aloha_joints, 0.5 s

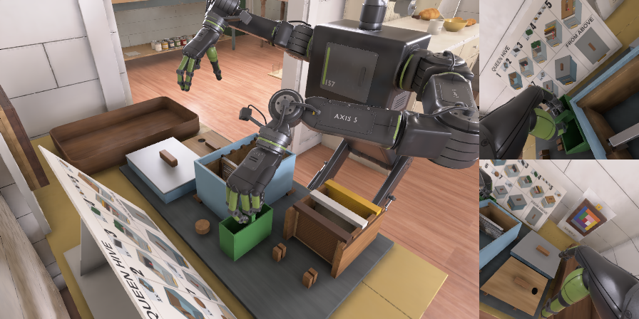R joints 120 65 -93 122 82 -83 58, 440 -249 240, 0 0 -100, 100 0 0, 96, tips 15 -12 123, 23 106 124, 6 106 125, -10 40 66, -21 39 60. L joints 89 29 -86 89 51 -81 61, 602 122 106, 3 14 -99, -100 -1 -4, 15, tips 15 -32 124, 23 -62 125, 6 -62 125, -10 -40 66, -21 -39 59. Torso joints 330. Base. Camera 909 446 549, -54 -62 -57, -75 66 0
[1.548, 0.500, -1.504, 1.559, 0.888, -1.406, 1.059, 0.16, 0.015, -0.032, 0.124, 0.023, -0.062, 0.125, 0.006, -0.062, 0.125, -0.010, -0.040, 0.066, -0.021, -0.039, 0.059, 2.088, 1.131, -1.630, 2.127, 1.433, -1.450, 1.006, 1.00, 0.015, -0.012, 0.123, 0.023, 0.106, 0.124, 0.006, 0.106, 0.125, -0.010, 0.040, 0.066, -0.021, 0.039, 0.060, 0.330, 0.000, 0.000, 0.000]

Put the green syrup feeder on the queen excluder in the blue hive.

[1.548, 0.501, -1.504, 1.559, 0.888, -1.407, 1.059, 0.00, 0.016, -0.038, 0.123, 0.023, -0.056, 0.124, 0.006, -0.057, 0.124, -0.010, -0.040, 0.066, -0.021, -0.040, 0.059, 2.088, 1.131, -1.630, 2.127, 1.433, -1.450, 1.007, 1.00, 0.015, -0.012, 0.123, 0.023, 0.106, 0.124, 0.006, 0.106, 0.125, -0.010, 0.040, 0.066, -0.021, 0.039, 0.060, 0.330, 0.000, 0.000, 0.000]
